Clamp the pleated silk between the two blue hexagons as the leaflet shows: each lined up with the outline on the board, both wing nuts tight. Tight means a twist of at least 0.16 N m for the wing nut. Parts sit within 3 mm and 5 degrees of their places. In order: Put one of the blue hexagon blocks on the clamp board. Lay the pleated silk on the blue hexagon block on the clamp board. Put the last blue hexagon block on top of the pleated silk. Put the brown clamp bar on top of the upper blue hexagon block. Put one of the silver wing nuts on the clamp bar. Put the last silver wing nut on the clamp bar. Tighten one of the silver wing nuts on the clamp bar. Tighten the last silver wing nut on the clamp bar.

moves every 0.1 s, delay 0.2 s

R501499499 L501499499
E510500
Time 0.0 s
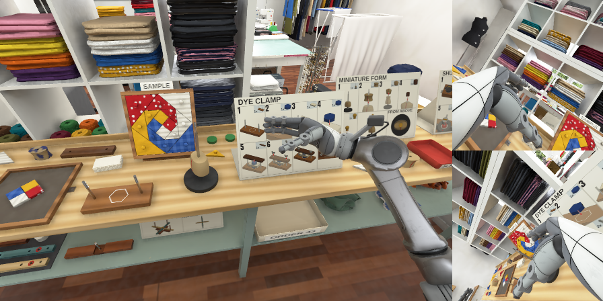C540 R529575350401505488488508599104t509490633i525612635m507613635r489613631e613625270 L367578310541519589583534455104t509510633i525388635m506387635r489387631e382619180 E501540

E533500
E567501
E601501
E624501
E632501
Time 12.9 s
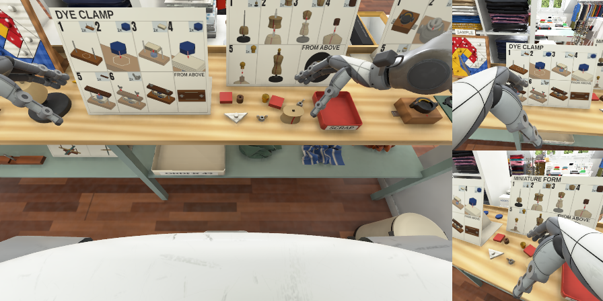C561 R549595342443582496494500600104t509490633i525612635m507613635r489613631e640588264 L406580324554582519533500406104t509510633i525388635m506387635r489387631e342552217 E500561

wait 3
R500497499 L500497499
R500492499e500493501 L500492499e500492501
R501486499e500487500 L501486499e500485501
R501480499e499481500 L501480499e500479501
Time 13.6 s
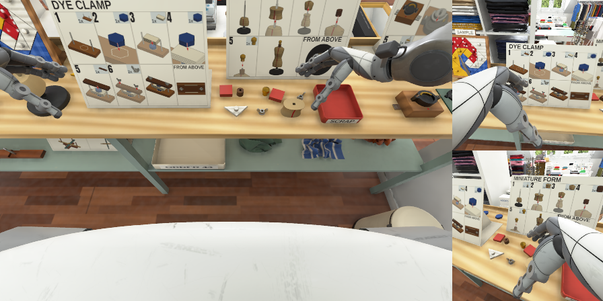C562 R549595342443582496494500600104t509490633i525612635m507613635r489613631e640587265 L406580324554582519533500406104t509510633i525388635m506387635r489387631e342552217 E500562

R501476499e500478501 L501476498e500477501
R500472499e500475503 L500471499e500476502
R500474499e500476502 L500474499e500476502
R500475499e500476501 L500475499e500475501
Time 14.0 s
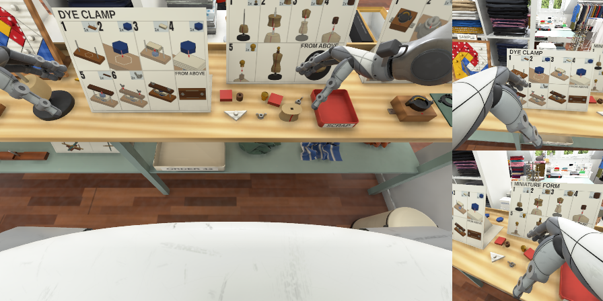C562 R549594342443582496494500600104t509490633i525612635m507613635r489613631e640587265 L406579324554582519533500406104t509510633i525388635m506387635r489387631e342552217 E500562

R500477499e500478501 L500477498e500476501
R500478499e500480501 L501478499e500478501
R501478499e500480501 L501478499e500479502
R501479499e500480500 L500479499e500479501
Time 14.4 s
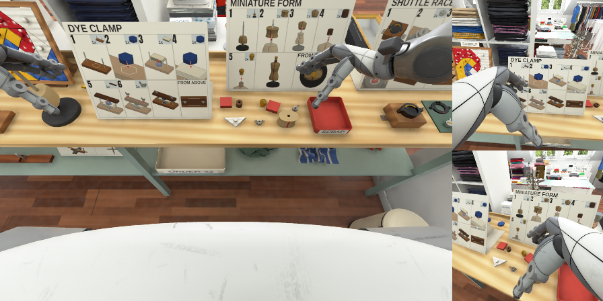C562 R549593342443582496494500600104t509490633i525612635m507613635r489613631e640586265 L406578324554582519533500406104t509510633i525388635m506387635r489387631e342552217 E500562

R501480499e499480500 L500480499e500479501
R500479498e499480500 L500479499e500477501
R500478499e499479501 L501477498e500477501
R500476499e500478501 L501476498e500477501
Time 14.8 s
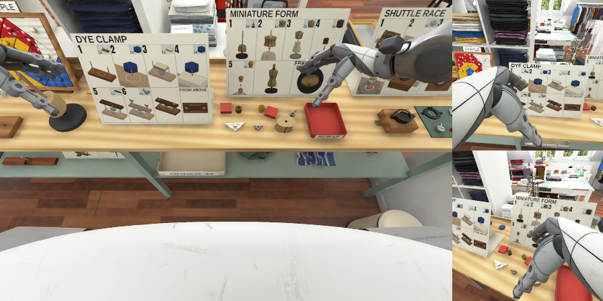C562 R549593342443582496494500600104t509490633i525612635m507613635r489613631e640586265 L406578324554582519533500406104t509510633i525388635m506387635r489387631e342552217 E500562

R501477499e500478501 L501477499e500477501
R501478499e500479501 L500478499e500477501
R500480499e500480501 L500479499e500479501
R500480499e499481501 L500479499e500479501
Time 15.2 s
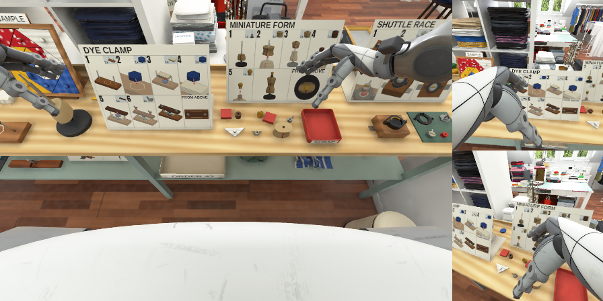C562 R549593342443582496494500600104t509490633i525612635m507613635r489613631e640586265 L406578324554582519533500406104t509510633i525388635m506387635r489387631e342552218 E500562

R500480498e499481500 L501480499e500479501
R501482498e499482499 L501482498e500478500
R501487499e499485498 L501487498e500481500
R501493499 L500493498
